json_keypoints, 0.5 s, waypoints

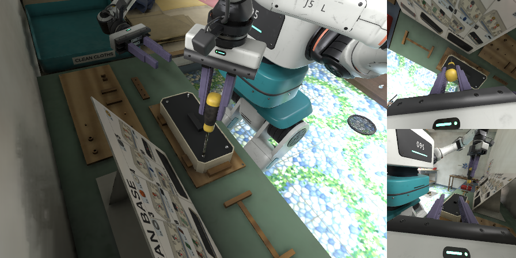R 352 -123 145, -25 97 -7, 97 25 0, 44. L 395 181 214, -1 0 -100, 56 -83 0, 29. Base. Camera 672 467 583, -42 -52 -74, -83 55 9
{"right": {"points": [382.3, -239.3, 153.2, 321.1, -131.5, 144.8, 383.2, -115.3, 144.7]}, "left": {"points": [396.1, 181.5, 333.9, 409.1, 160.9, 213.9, 381.8, 201.3, 213.9]}, "base": [0.0, 0.0, 0.000]}

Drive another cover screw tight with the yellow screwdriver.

{"right": {"points": [382.7, -239.2, 152.9, 321.7, -131.4, 144.5, 383.5, -115.3, 144.5]}, "left": {"points": [396.1, 181.3, 331.9, 399.7, 171.8, 211.9, 391.2, 190.3, 211.9]}, "base": [0.0, 0.1, 0.000]}
